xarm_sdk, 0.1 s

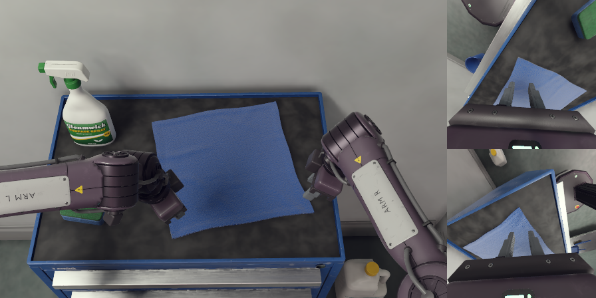R 489 -365 118, 10 25 -96, -94 34 -1, 29. L 449 -80 118, 17 -20 -97, 82 57 3, 29. Camera -12 -188 1048, 54 0 -84, -1 -100 -1
right.set_servo_cartesian([489.5, -365.2, 118.1, -179.5, 15.4, -109.6])
right.set_gripper_position(222)
left.set_servo_cartesian([449.0, -80.4, 118.1, 178.5, 14.9, 124.1])
left.set_gripper_position(225)

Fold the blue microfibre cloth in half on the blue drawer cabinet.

right.set_servo_cartesian([490.4, -362.7, 103.9, -178.1, 17.2, -100.2])
left.set_servo_cartesian([445.8, -84.7, 104.3, 177.6, 16.8, 116.9])
